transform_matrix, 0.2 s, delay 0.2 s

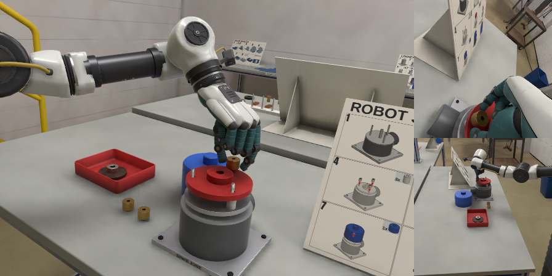R 567 -623 153, 0 0 -100, 0 -100 0, 17, tips 15 24 124, 15 69 125, 7 43 71, -10 40 62, -22 40 56. Base. Camera 80 -902 387, 77 54 -33, 60 -80 8
matrix: 1.000 -0.005 -0.001 0.567 -0.005 -1.000 -0.003 -0.623 -0.001 0.003 -1.000 0.153; gripper: 0.017; thumb: 0.015 0.024 0.124; index: 0.015 0.069 0.125; middle: 0.007 0.043 0.071; ring: -0.010 0.040 0.062; little: -0.022 0.040 0.056
base: 0.000 0.000 0.000

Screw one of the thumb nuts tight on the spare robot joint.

matrix: 0.935 0.355 0.002 0.567 0.355 -0.935 0.003 -0.623 0.003 -0.003 -1.000 0.153; middle: 0.006 0.043 0.073; ring: -0.010 0.040 0.065; little: -0.022 0.040 0.058
